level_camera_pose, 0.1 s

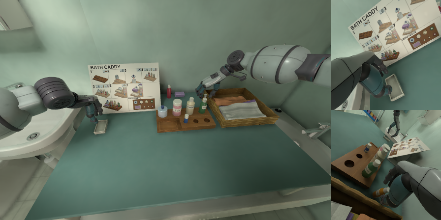R 263 439 639, -1 99 15, -100 0 -7, 40, tips 22 28 153, 30 88 154, 6 88 154. L -363 442 448, 0 100 -1, 17 -1 -99, 41, tips 22 -27 153, 30 -88 155, 5 -89 154. Base. Head -6 41. Camera 528, 0 66 75, 100 0 0
R566610410499599515400500493040t500500500i500500500m500500500 L409610362500600499517499401041t500500500i500500500m500500500 B500500500 E500500

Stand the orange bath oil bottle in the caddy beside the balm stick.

R566610410499599516400500493040t500501500 Lm500501500
